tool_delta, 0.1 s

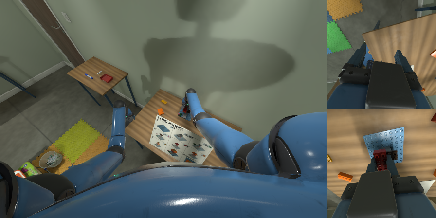R 209 870 543, 1 100 0, 88 -1 -47, 30. L -289 828 402, 0 100 -1, 85 0 53, 84. Base. Camera 1706, 0 85 53, 100 0 0

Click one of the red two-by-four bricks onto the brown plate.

R500500501500500500487 B500500500
